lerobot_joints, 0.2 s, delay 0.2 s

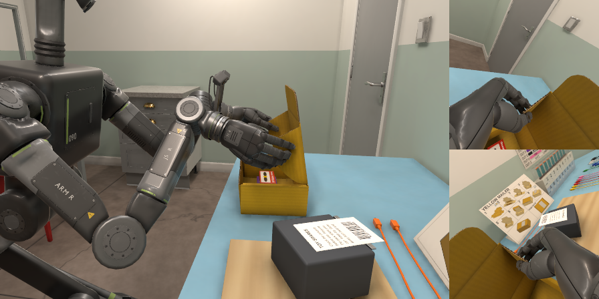R joints 50 7 -37 113 -28 -96 122, 614 -102 163, 88 32 -36, 33 -94 -4, 0, tips 16 40 124, 22 55 127, 4 54 125, -13 51 123, -28 49 109. L joints 50 9 -38 113 -26 -96 123, 615 107 159, 88 -32 -36, -33 -94 4, 1, tips 16 -37 124, 22 -54 127, 4 -52 126, -13 -48 122, -27 -49 110. Torso joints 182. Base. Camera 508 -766 356, -4 96 -29, 100 4 0
{"right_j1.pos": 49.9, "right_j2.pos": 6.6, "right_j3.pos": -36.8, "right_j4.pos": 113.2, "right_j5.pos": -27.6, "right_j6.pos": -95.8, "right_j7.pos": 121.5, "right_grip.pos": 0, "right_thumb_x.pos": 15.7, "right_thumb_y.pos": 39.8, "right_thumb_z.pos": 124.1, "right_index_x.pos": 22.1, "right_index_y.pos": 55.0, "right_index_z.pos": 126.6, "right_middle_x.pos": 3.9, "right_middle_y.pos": 53.9, "right_middle_z.pos": 125.1, "right_ring_x.pos": -12.7, "right_ring_y.pos": 51.1, "right_ring_z.pos": 122.9, "right_little_x.pos": -27.6, "right_little_y.pos": 48.6, "right_little_z.pos": 109.3, "left_j1.pos": 50.4, "left_j2.pos": 8.5, "left_j3.pos": -37.6, "left_j4.pos": 113.4, "left_j5.pos": -26.0, "left_j6.pos": -96.1, "left_j7.pos": 122.9, "left_grip.pos": 1, "left_thumb_x.pos": 15.9, "left_thumb_y.pos": -37.3, "left_thumb_z.pos": 123.6, "left_index_x.pos": 21.6, "left_index_y.pos": -53.6, "left_index_z.pos": 126.5, "left_middle_x.pos": 4.4, "left_middle_y.pos": -52.2, "left_middle_z.pos": 126.0, "left_ring_x.pos": -13.4, "left_ring_y.pos": -48.0, "left_ring_z.pos": 122.1, "left_little_x.pos": -27.1, "left_little_y.pos": -48.6, "left_little_z.pos": 109.6, "t1.pos": 181.6, "forward.pos": 0.0, "left.pos": 0.0, "turn_left.pos": 0.0}

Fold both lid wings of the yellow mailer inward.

{"right_j1.pos": 42.8, "right_j2.pos": 8.2, "right_j3.pos": -38.2, "right_j4.pos": 117.8, "right_j5.pos": -29.1, "right_j6.pos": -93.6, "right_j7.pos": 127.2, "right_grip.pos": 0, "right_thumb_x.pos": 16.7, "right_thumb_y.pos": 53.8, "right_thumb_z.pos": 119.1, "right_index_x.pos": 20.0, "right_index_y.pos": 40.9, "right_index_z.pos": 121.9, "right_middle_x.pos": 4.2, "right_middle_y.pos": 48.3, "right_middle_z.pos": 122.5, "right_ring_x.pos": -11.6, "right_ring_y.pos": 44.9, "right_ring_z.pos": 120.1, "right_little_x.pos": -27.6, "right_little_y.pos": 48.3, "right_little_z.pos": 109.2, "left_j1.pos": 43.3, "left_j2.pos": 10.1, "left_j3.pos": -38.8, "left_j4.pos": 118.1, "left_j5.pos": -27.8, "left_j6.pos": -93.8, "left_j7.pos": 128.4, "left_grip.pos": 0, "left_thumb_x.pos": 17.7, "left_thumb_y.pos": -51.4, "left_thumb_z.pos": 119.0, "left_index_x.pos": 20.0, "left_index_y.pos": -40.3, "left_index_z.pos": 121.7, "left_middle_x.pos": 4.4, "left_middle_y.pos": -41.2, "left_middle_z.pos": 120.0, "left_ring_x.pos": -12.8, "left_ring_y.pos": -45.5, "left_ring_z.pos": 121.0, "left_little_x.pos": -27.1, "left_little_y.pos": -48.5, "left_little_z.pos": 109.6, "t1.pos": 181.1, "forward.pos": 0.1, "left.pos": 0.1, "turn_left.pos": 0.0}
